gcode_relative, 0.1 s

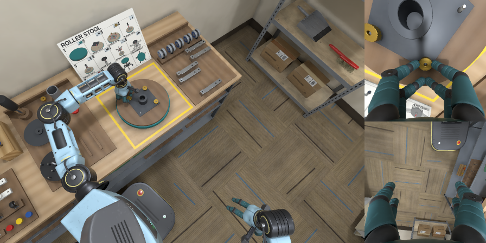R 376 -303 1048, 0 0 -100, 0 100 0, 112, tips 19 -66 131, 19 66 131, -19 66 131, -19 -66 131. L 465 476 848, 0 0 -100, -93 -38 0, 20, tips 18 18 131, 19 -18 131, -19 -6 128, -19 6 128. Base. Camera 220 -29 1861, 32 17 -93, 66 -75 9

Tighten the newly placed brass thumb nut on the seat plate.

T2 G91 G1 X-3.1 Y-1.7 Z0.0 A0.0 B0.1 C11.9 S19.5
T2 M100 (thumb) 0.0 3.6 0.6
T2 M100 (index) 0.0 -5.0 1.0
T2 M100 (middle) 0.0 -2.5 0.5
T2 M100 (ring) 0.0 2.6 0.6
